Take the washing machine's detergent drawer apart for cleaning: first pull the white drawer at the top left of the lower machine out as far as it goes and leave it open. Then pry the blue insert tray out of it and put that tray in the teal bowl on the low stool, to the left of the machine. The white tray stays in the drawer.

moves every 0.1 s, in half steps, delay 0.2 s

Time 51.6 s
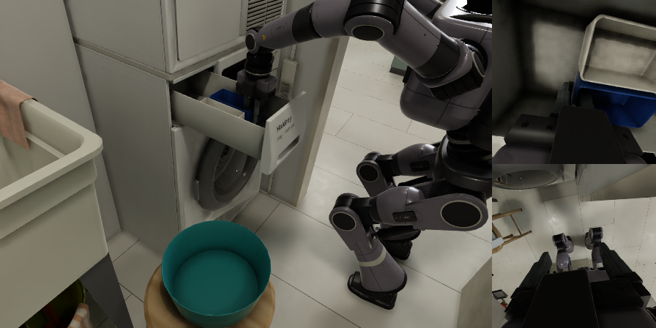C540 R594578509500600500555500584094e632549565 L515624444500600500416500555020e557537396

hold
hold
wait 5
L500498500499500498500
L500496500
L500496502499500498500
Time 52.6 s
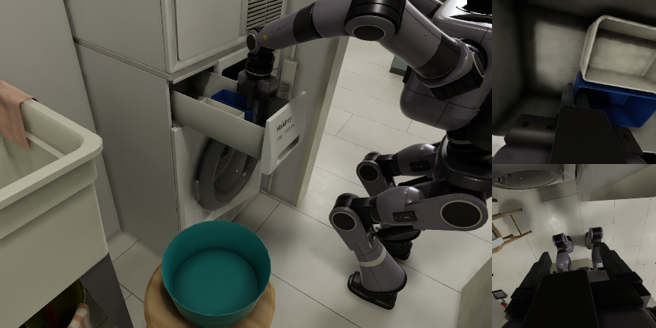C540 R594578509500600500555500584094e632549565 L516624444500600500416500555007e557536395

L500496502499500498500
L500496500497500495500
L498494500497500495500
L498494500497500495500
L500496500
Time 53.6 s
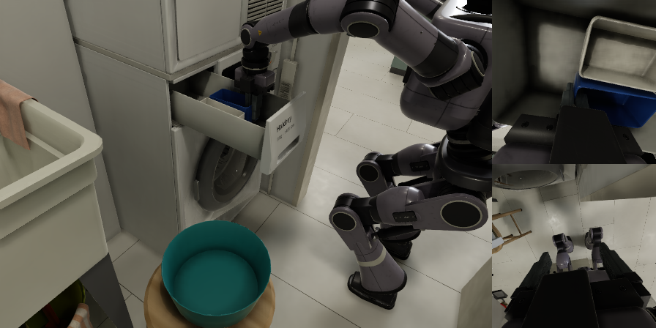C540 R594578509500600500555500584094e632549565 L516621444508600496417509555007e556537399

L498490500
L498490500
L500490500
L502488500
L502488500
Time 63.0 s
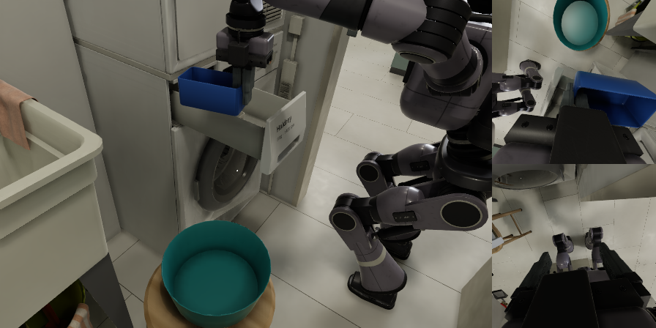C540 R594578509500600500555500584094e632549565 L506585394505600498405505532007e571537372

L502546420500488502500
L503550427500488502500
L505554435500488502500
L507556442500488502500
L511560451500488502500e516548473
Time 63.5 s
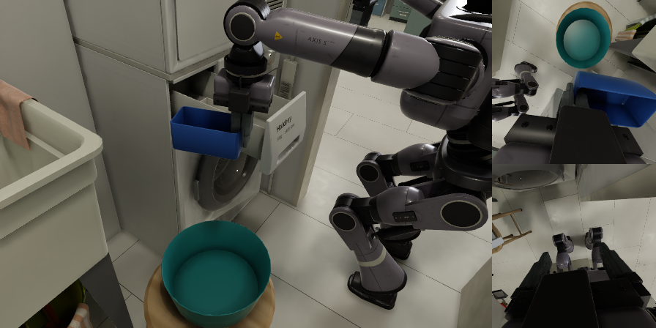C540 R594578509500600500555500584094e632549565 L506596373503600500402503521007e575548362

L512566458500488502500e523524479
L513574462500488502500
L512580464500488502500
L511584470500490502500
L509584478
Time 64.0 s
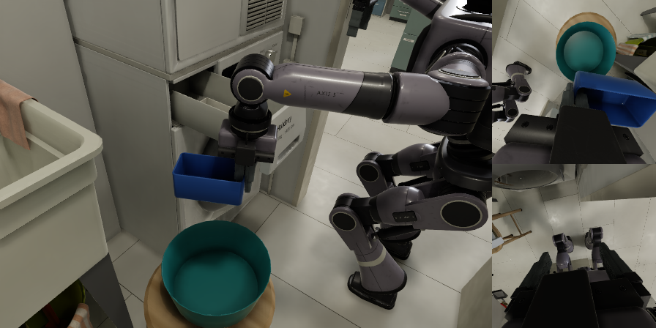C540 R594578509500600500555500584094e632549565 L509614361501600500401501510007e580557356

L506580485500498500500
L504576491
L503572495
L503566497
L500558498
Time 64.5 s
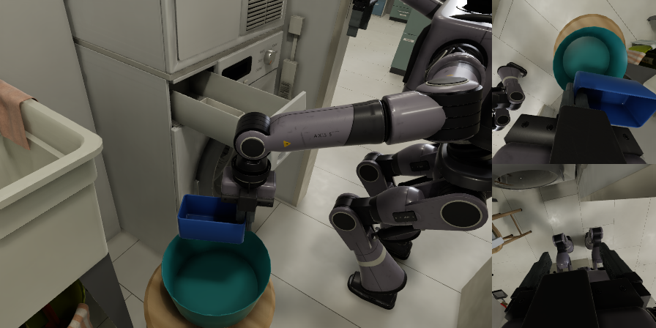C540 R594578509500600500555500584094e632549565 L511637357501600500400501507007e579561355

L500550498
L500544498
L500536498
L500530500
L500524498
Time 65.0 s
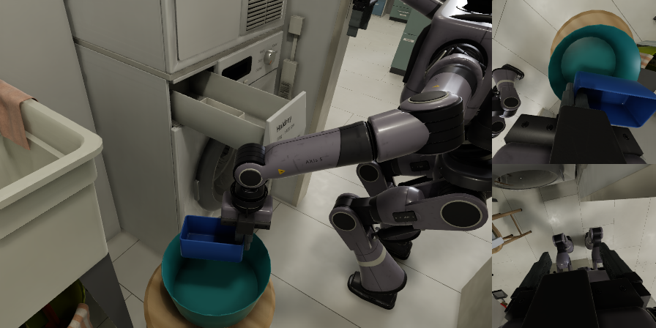C540 R594578509500600500555500584094e632549565 L511650356501600500400501507007e577567356

L500516498
L500510500
hold
hold
hold
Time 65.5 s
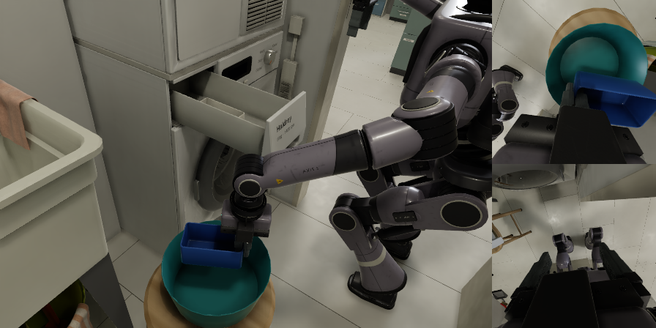C540 R594578509500600500555500584094e632549565 L511654356501600500400501507007e576570356

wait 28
L500508500
L500516500
L500532500
L500544498
L500554498
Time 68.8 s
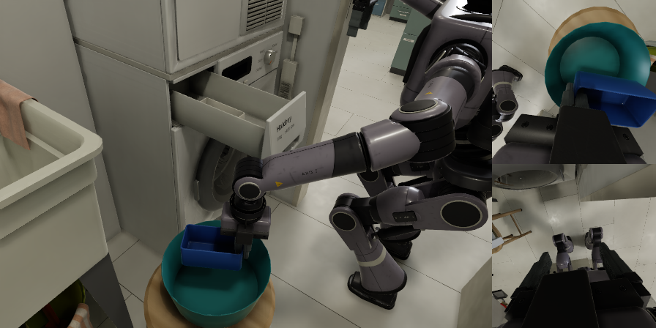C540 R594578509500600500555500584094e632549565 L511656356501600500400501507007e576571357

L500556500
L501556502
L501556502
L500554500
L500550500
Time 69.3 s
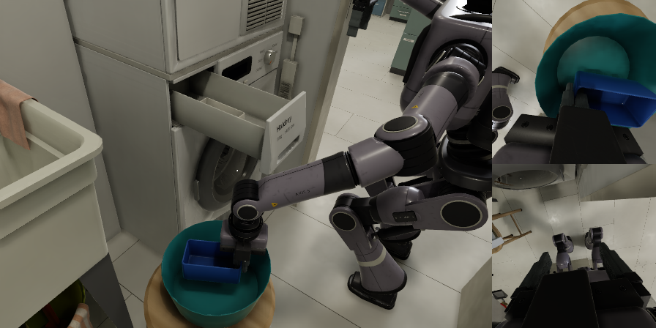C540 R594578509500600500555500584094e632549565 L511671356501600500400501507007e574580359

L500538500
L500524500
L500510500
hold
hold
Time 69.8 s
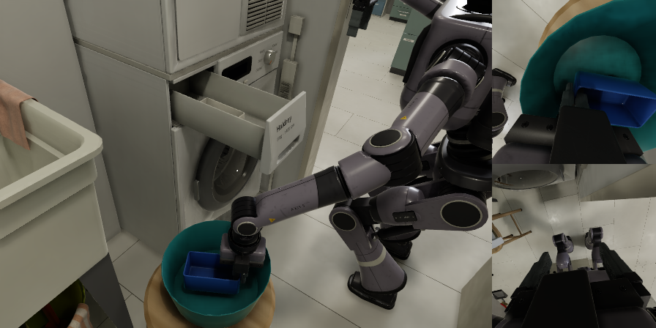C540 R594578509500600500555500584094e632549565 L511681356501600500400501507007e573589362

hold
L500500500
L500504500
L498506500
L498506500
L500506500
L502508500
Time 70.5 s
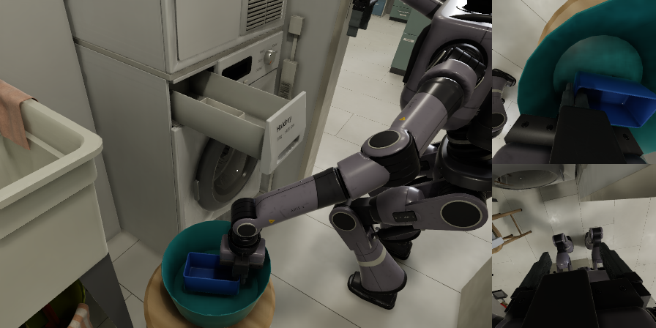C540 R594578509500600500555500584094e632549565 L511682356501600500400501507007e572590363

L500508500
L500506500
L500506498
L500508498
L500508500
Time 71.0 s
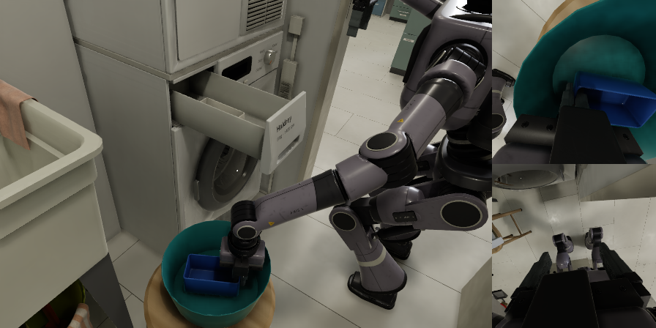C540 R594578509500600500555500584094e632549565 L511683356501600500400501507007e572591364

L500506502
L500506500
L498506500
L498506500
L500506500
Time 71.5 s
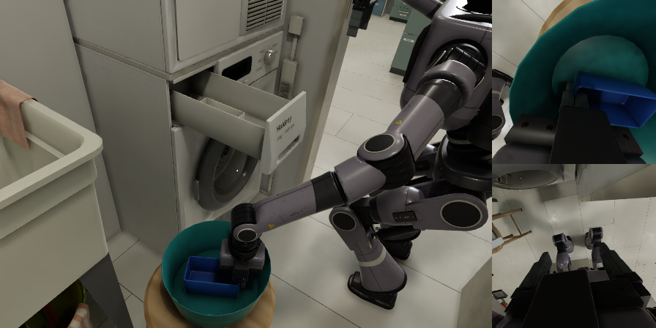C540 R594578509500600500555500584094e632549565 L512685356501600500400501507007e572593365

L500508500
L500508500
L500500500
hold
hold
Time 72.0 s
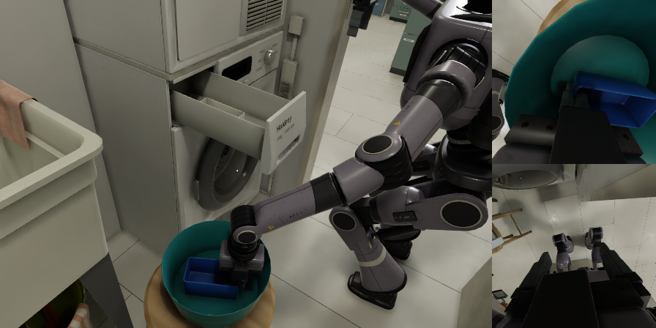C540 R594578509500600500555500584094e632549565 L511686356501600500400501507007e572594365

hold
hold
hold
hold
L502500500500500500526
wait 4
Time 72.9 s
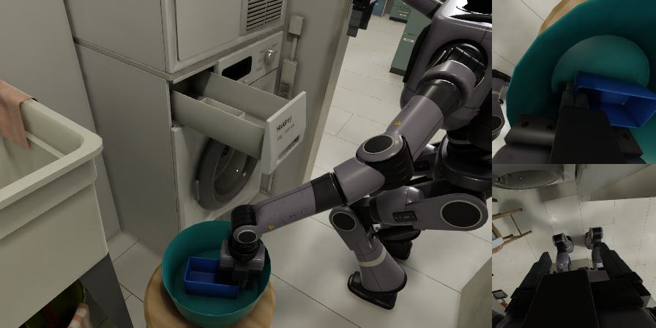C540 R594578509500600500555500584094e632549565 L512686356501600500400501507007e572594365

hold
hold
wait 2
L500494500
L500484500
L500468500
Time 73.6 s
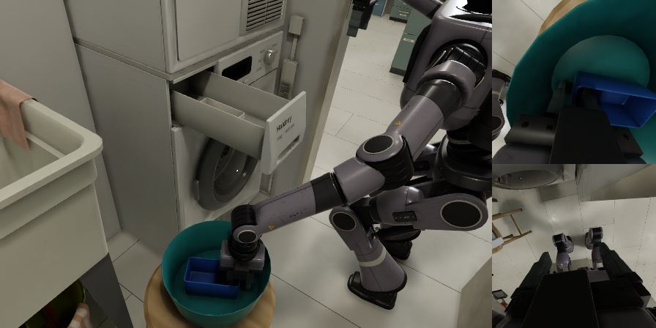C540 R594578509500600500555500584094e632549565 L512686356501600500400501507033e572594365

L500454498
L502438499
L505426497
L507418497
L509416498500498500515
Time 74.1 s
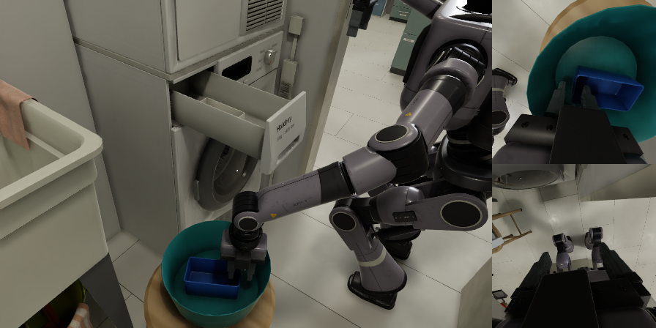C540 R594578509500600500555500584094e632549565 L512673356500600500400500507033e574582359

L513416497
L517416496500500500529
L520418494
L524420495502500499540
L526420494502500499519
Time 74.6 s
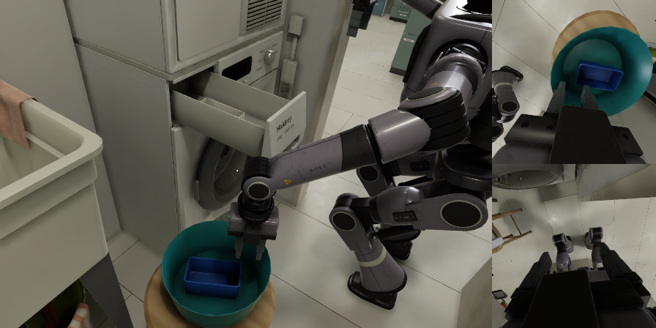C540 R594578509500600500555500584094e632549565 L515653355500600499400500506040e577565356

L528420492500500498515
L533422491
L533428491500500500507
L531440491
L527452492
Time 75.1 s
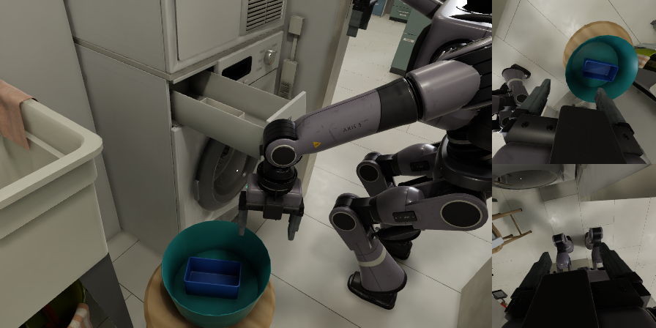C540 R594578509500600500555500584094e632549565 L523632353500600499400500506094e585546356

L518468494
L511480496
hold
L502498500
L500500500
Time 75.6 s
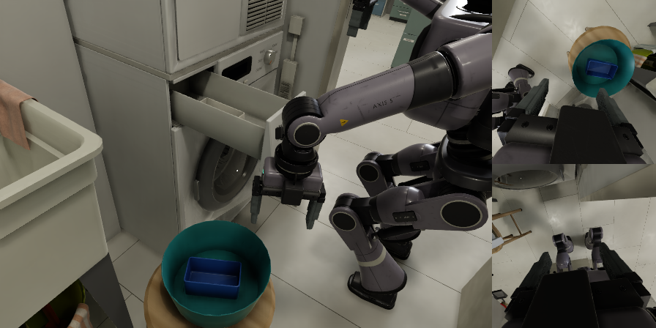C540 R594578509500600500555500584094e632549565 L528622351500600500400500506094e593537356

hold
hold
hold
hold
hold
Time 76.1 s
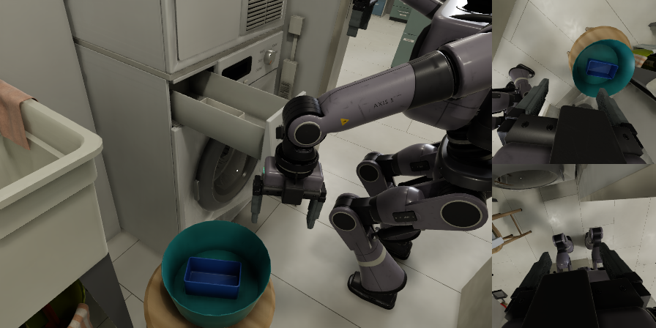C540 R594578509500600500555500584094e632549565 L528622351500600500400500506094e593537356

hold
hold
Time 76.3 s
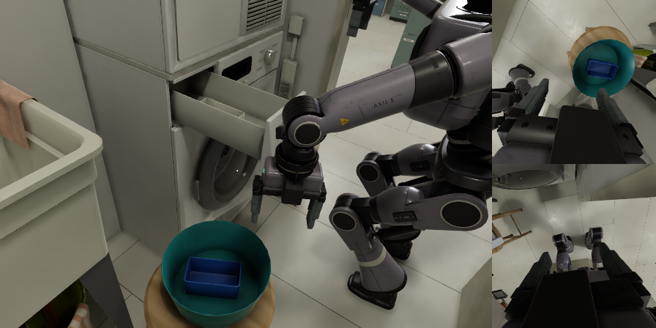C540 R594578509500600500555500584094e632549565 L528622351500600500400500506094e593537356

hold
hold
hold
hold
hold
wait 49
done
